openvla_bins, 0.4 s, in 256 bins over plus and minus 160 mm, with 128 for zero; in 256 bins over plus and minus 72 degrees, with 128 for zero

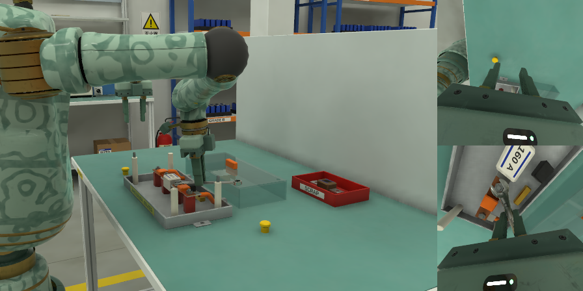R -46 86 1062, 10 97 23, 24 -25 94, 14. L -272 -89 1372, -1 98 22, 89 -9 45, 42. Base. Camera 392, 0 -97 -22

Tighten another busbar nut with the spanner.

129 127 132 128 118 126 0 128 128 128 128 128 128 97 128 128 128
